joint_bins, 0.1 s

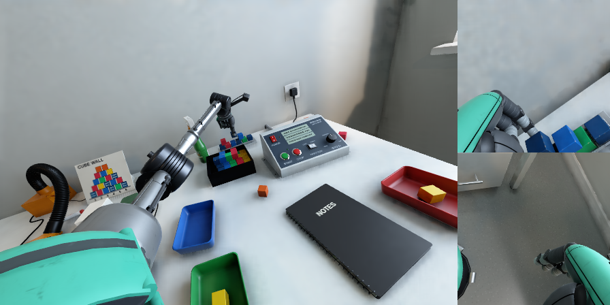R joints 51 108 -112 139 -16 -32 97, 168 -340 517, -33 0 -94, 94 0 -33, 96, tips 15 -12 123, 21 106 124, 4 106 125, -13 107 122, -28 104 102. L joints 98 53 -51 43 38 -69 42, 697 640 823, 8 5 -100, -57 -82 -9, 11, tips 15 -29 124, 15 -65 125, 7 -45 62, -10 -42 56, -22 -42 50. Torso joints 81. Base. Head 48 15. Camera 230 69 1122, 51 72 -48, 69 -67 -27

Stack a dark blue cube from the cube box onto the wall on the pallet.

128 128 128 128 128 128 128 255 128 128 128 128 128 128 128 128 128 128 128 128 128 128 128 126 129 128 130 128 129 130 0 128 128 128 128 128 128 128 128 128 128 128 128 128 128 128 128 128 128 128 128 128
